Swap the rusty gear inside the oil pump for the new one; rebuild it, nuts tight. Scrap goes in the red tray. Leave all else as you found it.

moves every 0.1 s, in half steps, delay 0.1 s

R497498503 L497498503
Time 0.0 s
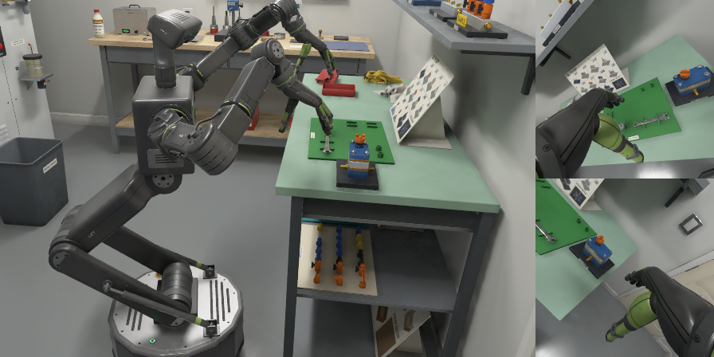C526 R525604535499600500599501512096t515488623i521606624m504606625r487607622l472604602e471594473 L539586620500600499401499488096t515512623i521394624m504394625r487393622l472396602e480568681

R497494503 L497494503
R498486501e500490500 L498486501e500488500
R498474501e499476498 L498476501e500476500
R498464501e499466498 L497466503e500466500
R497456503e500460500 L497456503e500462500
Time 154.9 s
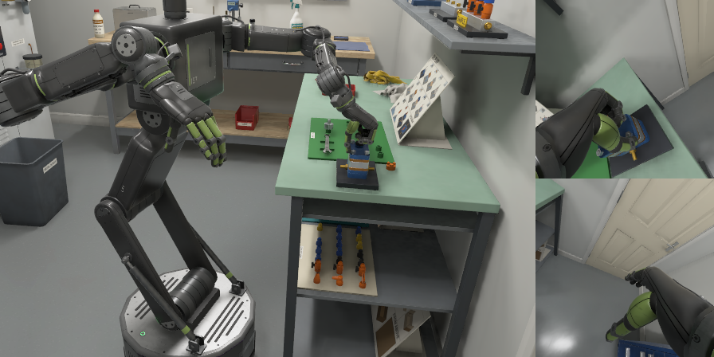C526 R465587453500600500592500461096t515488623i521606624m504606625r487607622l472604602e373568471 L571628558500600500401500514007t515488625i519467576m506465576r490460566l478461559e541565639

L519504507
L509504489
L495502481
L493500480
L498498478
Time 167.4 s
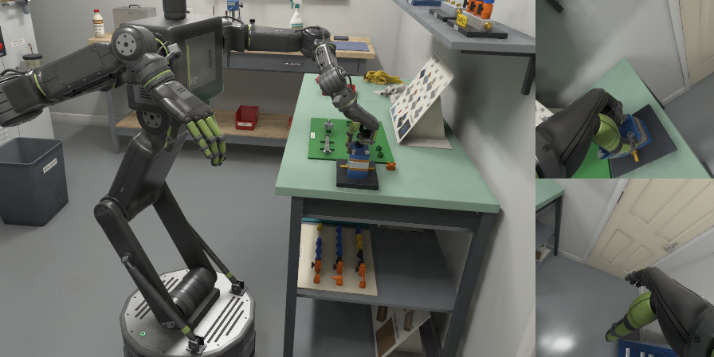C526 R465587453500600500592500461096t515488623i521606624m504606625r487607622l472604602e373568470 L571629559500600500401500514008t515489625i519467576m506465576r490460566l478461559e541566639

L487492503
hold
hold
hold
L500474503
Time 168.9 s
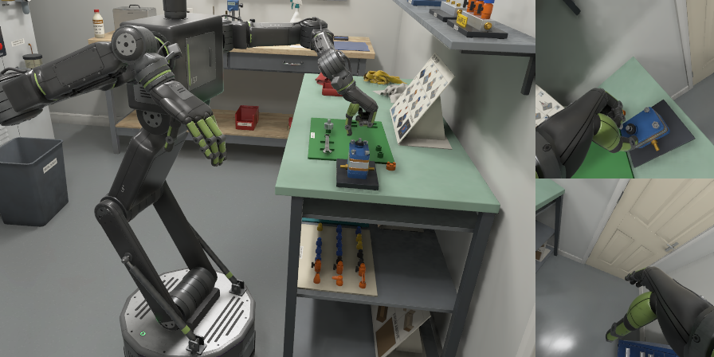C526 R465587453500600500592500461096t515488623i521606624m504606625r487607622l472604602e373568471 L572619570500600500401500515006t515487625i519467576m506465576r490460566l478461559e540561651

Lt501515500i503466545m500455547
Lt502523499i504440547m501435545
Lt501518499i503439527
Lt499511498i502459502
Lt498505499m500486499
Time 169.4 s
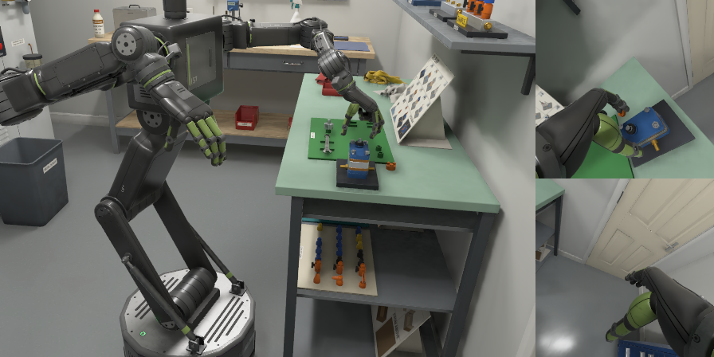C526 R465587453500600500592500461096t515488623i521606624m504606625r487607622l472604602e373568471 L572619570500600500401500515083t517508624i523412628m506407626r490460566l478461559e540561651

Li500492498m500492499
hold
hold
hold
hold
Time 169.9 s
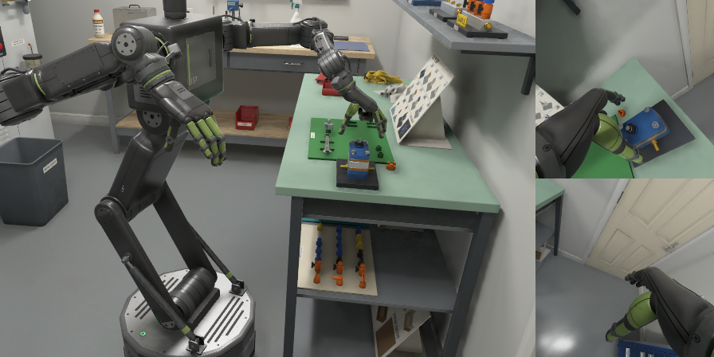C526 R465587453500600500592500461096t515488623i521606624m504606625r487607622l472604602e373568471 L572619570500600500401500515096t515512623i524394624m506394625r490460566l478461559e540561651

L500504503t500490502i500510502m500507500
L500510503i500515502m500512500
L498512504i500512501m500512500
L500510503t500495500i500503499m500505500
L500512503i500501499m500504500
L500512503t500497500
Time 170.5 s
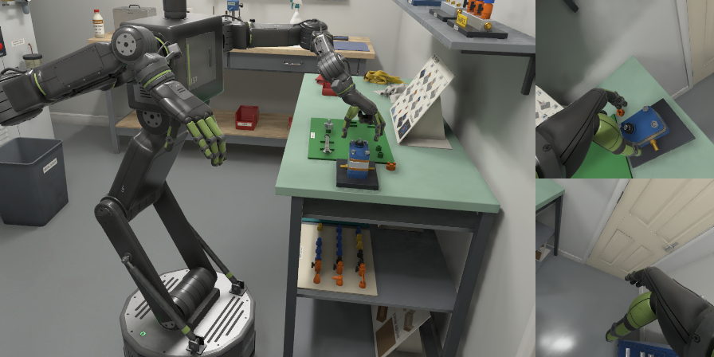C526 R465587453500600500592500461096t515488623i521606624m504606625r487607622l472604602e373568471 L573622570500600500401500515080t515502625i523408626m506406625r490460566l478461559e540562650

L498512504t500497500i500502500
L498514504t500485501i500508501m500507500r500500498l500499499
L498522504500498500500t500496501i500503501m500503500r500500499l501500500
L500532503t500502500i500498500m500499500r499500500
L500532503t500507499m500496500r500500501l500500501
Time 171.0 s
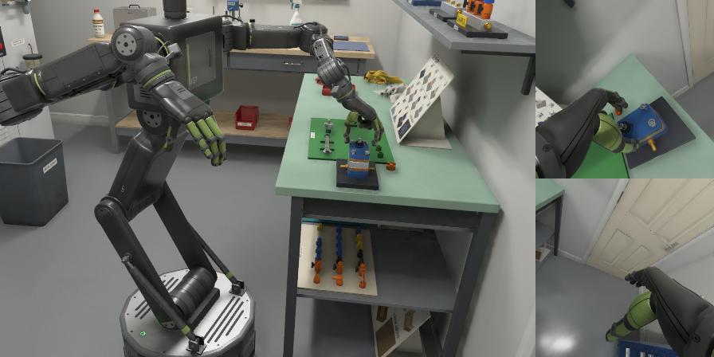C526 R465587453500600500592500461096t515488623i521606624m504606625r487607622l472604602e373568471 L573627570500600500401500514065t515492626i523413626m506412625r490460565l479461559e540566650

L500526503t500504499
L498514501e500502497
hold
hold
hold
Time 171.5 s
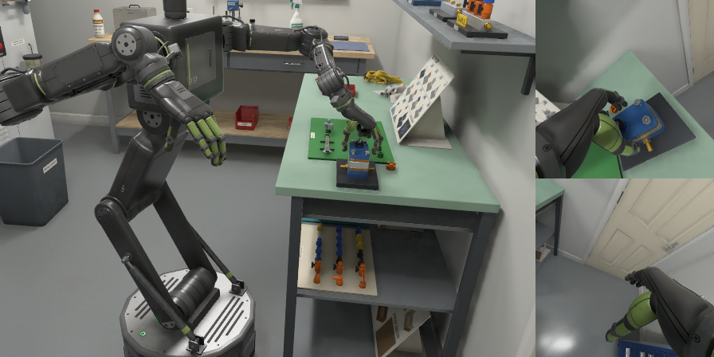C526 R465587453500600500592500461096t515488623i521606624m504606625r487607622l472604602e373568471 L573632570500600500401500514074t515498625i524409625m506409625r490460566l478461560e540567649

Lt500496500i500504500m500505500
hold
Lt500496500i500504500m500505500
Lt500496500i500505500m500505500
Lt500496500m500505500
Lt500496500i500505500m500505500
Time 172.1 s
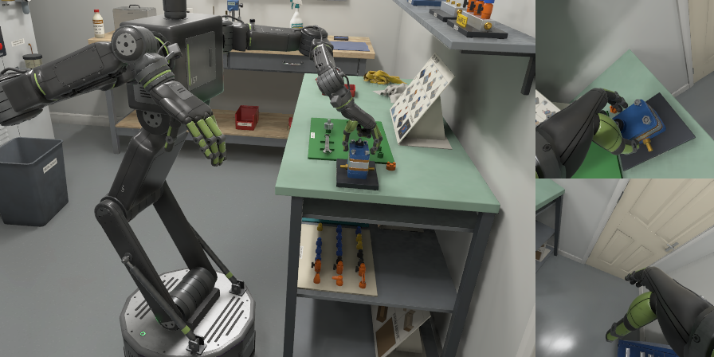C526 R465587453500600500592500461096t515488623i521606624m504606625r487607622l472604602e373568471 L573632570500600500401500514062t515493625i523415625m506416625r490460566l478461560e540567649

Lt500496500i500505500m500505500
Lt500496500i500505500m500505500
Lt500501500i500505500m500500499
Lt500490500m500505499r500500499l500500499
Lt501478497i499509499m500510498r500500497l501500497
Lt502468494i499513498m500515497
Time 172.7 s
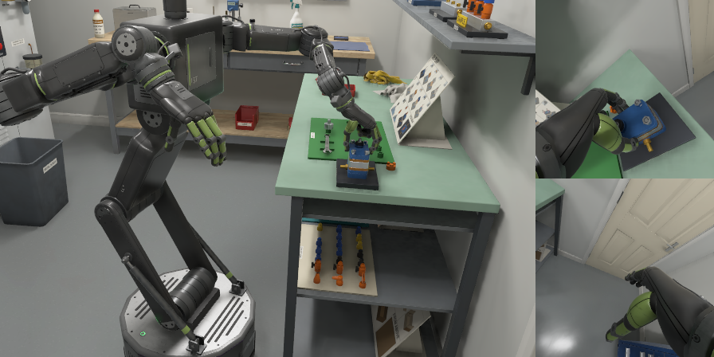C526 R465587453500600500592500461096t515488623i521606624m504606625r487607622l472604602e373568471 L573632570500600500401500514054t515489625i524420626m506420625r490460565l479461559e540567649

Li499514498r500500497l501499497
Lt502469493i499517497m499517496r500500497l501500498
L500498503t502469493r500500497l500500498
Lr500500497l500500498
hold
Lr500499497l500499498
